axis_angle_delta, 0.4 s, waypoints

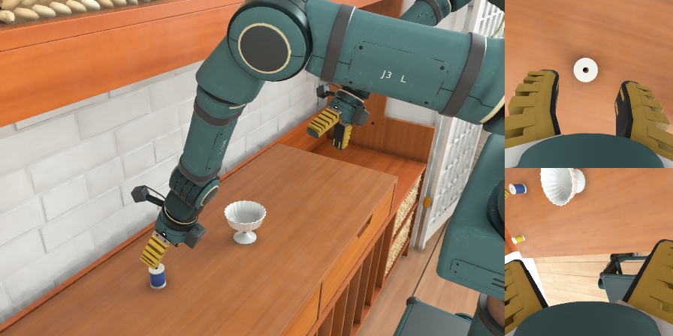R 502 -131 231, 24 48 -84, -16 -84 -52, 87. L 664 251 100, 43 5 -90, 11 -99 0, 53. Camera 133 750 664, 48 -74 -47, -84 -55 1

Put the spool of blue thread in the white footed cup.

right position: 0.0 0.0 0.0; gripper: 8.7
left position: 2.3 0.5 -5.4; rotation: 1.00 0.09 -0.02 0.5; gripper: 5.2
